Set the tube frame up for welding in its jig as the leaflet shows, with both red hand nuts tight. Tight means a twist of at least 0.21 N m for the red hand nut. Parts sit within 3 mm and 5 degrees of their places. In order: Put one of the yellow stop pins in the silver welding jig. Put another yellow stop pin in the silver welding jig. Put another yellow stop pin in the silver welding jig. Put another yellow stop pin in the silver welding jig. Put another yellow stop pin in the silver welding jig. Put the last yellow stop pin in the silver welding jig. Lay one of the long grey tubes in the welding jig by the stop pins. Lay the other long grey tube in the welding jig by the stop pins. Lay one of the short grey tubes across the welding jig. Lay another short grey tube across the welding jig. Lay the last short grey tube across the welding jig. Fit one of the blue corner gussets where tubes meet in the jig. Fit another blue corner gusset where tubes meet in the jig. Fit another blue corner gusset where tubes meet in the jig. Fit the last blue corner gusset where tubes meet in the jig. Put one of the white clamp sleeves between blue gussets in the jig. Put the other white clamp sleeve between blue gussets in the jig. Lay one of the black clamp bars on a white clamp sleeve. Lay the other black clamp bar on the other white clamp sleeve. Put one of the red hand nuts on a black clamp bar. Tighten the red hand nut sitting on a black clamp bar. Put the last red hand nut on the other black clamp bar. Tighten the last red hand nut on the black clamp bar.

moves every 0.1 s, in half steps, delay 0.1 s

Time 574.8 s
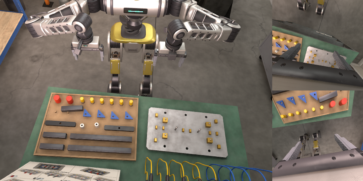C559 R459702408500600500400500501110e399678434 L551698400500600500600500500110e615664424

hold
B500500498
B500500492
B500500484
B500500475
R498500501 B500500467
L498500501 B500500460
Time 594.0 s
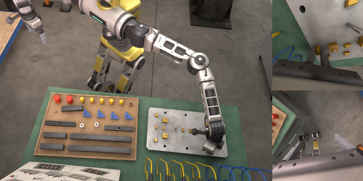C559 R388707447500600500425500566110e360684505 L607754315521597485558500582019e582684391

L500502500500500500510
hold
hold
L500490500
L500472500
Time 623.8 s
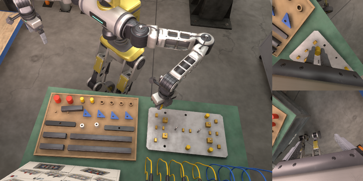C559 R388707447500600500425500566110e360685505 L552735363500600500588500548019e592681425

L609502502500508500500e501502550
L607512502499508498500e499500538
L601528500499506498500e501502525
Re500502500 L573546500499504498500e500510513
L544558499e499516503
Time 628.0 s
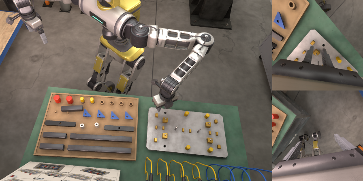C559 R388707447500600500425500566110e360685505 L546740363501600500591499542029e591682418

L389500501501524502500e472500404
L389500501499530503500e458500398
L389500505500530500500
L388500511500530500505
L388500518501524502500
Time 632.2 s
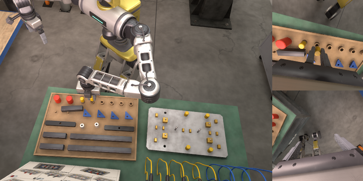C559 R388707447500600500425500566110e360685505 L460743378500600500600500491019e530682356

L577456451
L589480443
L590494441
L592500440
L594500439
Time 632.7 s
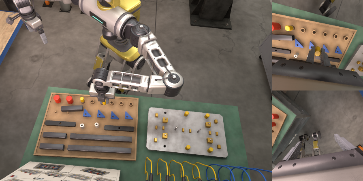C559 R388707447500600500425500566110e360685505 L482735364499600501600501491019e556681365

L594500439
L592500440
L593500442
L595500443
L597500441
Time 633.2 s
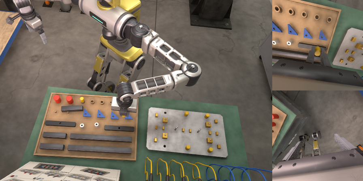C559 R388707447500600500425500566110e360685505 L504735349500600501600501491019e571681377

Re502500499 L597502441e531506539
L595502441e520506531
L593500442e513504523
L591500443e511502515
L591502443e505502509
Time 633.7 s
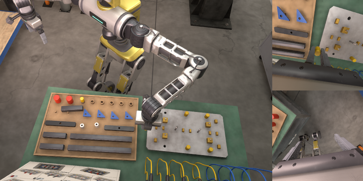C559 R388707447500600500425500566110e360685505 L530735333499600501600501491019e579682386

L586514446e501502502
L576530454
L553548467
L530558480
L512548492
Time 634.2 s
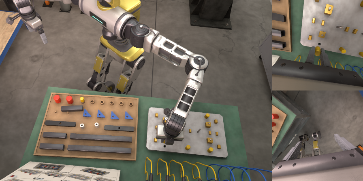C559 R388707447500600500425500566110e360685505 L552743320500600501600500491019e579682386

L504528499
L500516500
L500512500
L500508500
hold
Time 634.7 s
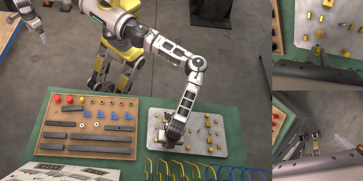C559 R388707447500600500425500566110e360685505 L553750319500600500600500491019e578682386

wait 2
L499502503
L497506505
L497508505
L499508503
L500508500
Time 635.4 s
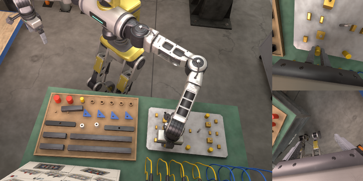C559 R388707447500600500425500566110e360685505 L552751320500600500600500491019e578682386

L501510502
L499512503
L499510503
L499510503
L499510503
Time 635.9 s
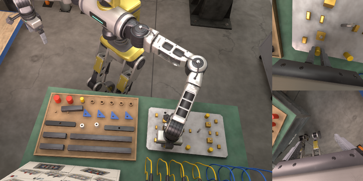C559 R388707447500600500425500566110e360685505 L552754320500600500600500491019e578682386

L499508503
hold
hold
L500500500500500500500
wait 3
L500500500500500500515
L500500500500500500510
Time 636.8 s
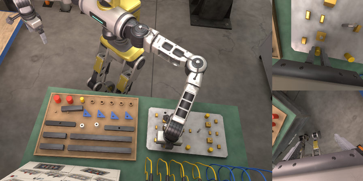C559 R388707447500600500425500566110e360685505 L552755320500600500600500491019e578682385

hold
hold
hold
L500488500
L499470503
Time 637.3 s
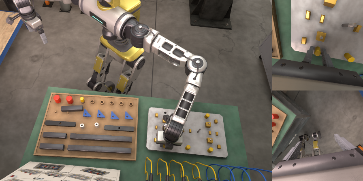C559 R388707447500600500425500566110e360685505 L552755320500600500600500491029e578682385

L488452508
L474442512500500500504
L449450524
L424466540
L411482551503500501497
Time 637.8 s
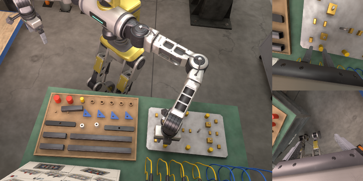C559 R388707447500600500425500566110e360685505 L546743323500600499600500491033e579681387

L409492551
L407498550
L407498550
L407498550
L408500549500500500503
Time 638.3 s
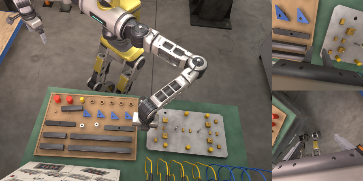C559 R388707447500600500425500566110e360685505 L520741338500600500600500491030e575681382

L409502551
L410502553
L407500552
L405496550501500502504e439500446
L405498550e431496446
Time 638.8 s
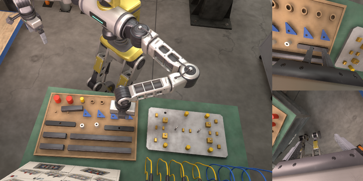C559 R388707447500600500425500566110e360685505 L498741351500600500600500491030e566682372

L407500550e421496447
L407500550
L404498549
L402500549
L403502551500500500504
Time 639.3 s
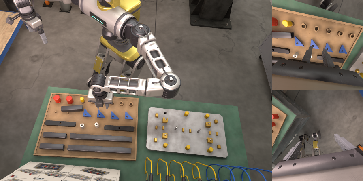C559 R388707447500600500425500566110e360685505 L472740364500600500600500491034e544682359

L407498552e392494477
L413496550
L431496540
L453502529
L475504514
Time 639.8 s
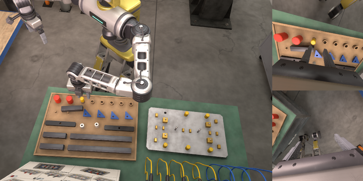C559 R388707447500600500425500566110e360685505 L449740377500600500600500491038e517681355

L491502505501502502503
hold
L500500500500500500495
hold
hold
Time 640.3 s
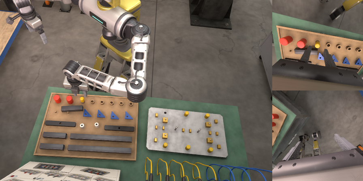C559 R388707447500600500425500566110e360685505 L445740379500600500600500491035e513682355

hold
L500516500
L500532500
L500544500
L500548500
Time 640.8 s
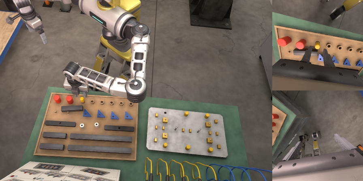C559 R388707447500600500425500566110e360685505 L445745379500600500600500491036e513685355

L498540501
L500526500
L500516500
L500510500
hold
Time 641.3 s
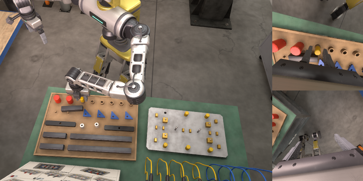C559 R388707447500600500425500566110e360685505 L445753380500600500600500491036e512688355

L499502498
L499500498501500502464
L500500500
L500500500500500500500
L500500500
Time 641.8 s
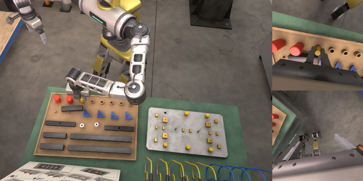C559 R388707447500600500425500566110e360685505 L445753379499600500600501491019e512688355

hold
hold
L500482500
L502460499
L513434494
